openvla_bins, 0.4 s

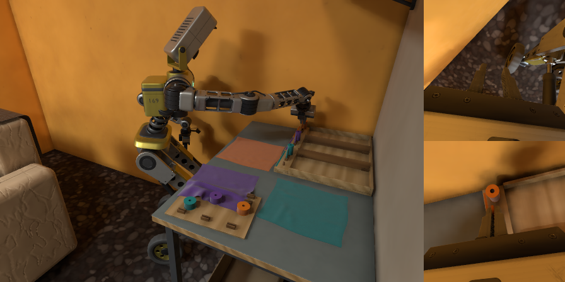R 474 -102 1348, 29 50 82, 88 20 -43, 3. L -178 56 1746, -8 83 56, 14 56 -82, 30. Base. Camera 1321, -1 -90 -44

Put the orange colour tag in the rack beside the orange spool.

131 137 129 128 128 128 8 128 128 128 128 128 128 70 128 128 128
